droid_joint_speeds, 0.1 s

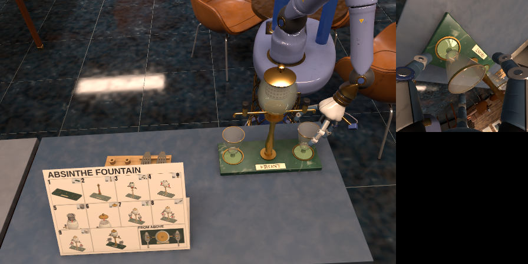R joints -39 33 -6 121 -42 40 138, 431 99 138, 19 -46 -87, 32 -80 50, 124, tips 0 -70 147, 61 35 147, -61 35 147. Torso joints 589. Base. Camera 1312 -113 1065, -66 -15 -74, -17 98 -5

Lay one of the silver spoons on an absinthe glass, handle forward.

[-0.05, -0.13, 0.07, -0.03, 0.11, 0.18, -0.05, 0.13, 0.000, 0.000, 0.000, 0.000, 0.000, 0.000, 0.000, 0.000, 0.000, 0.000, 0.000, 0.000, 0.00]
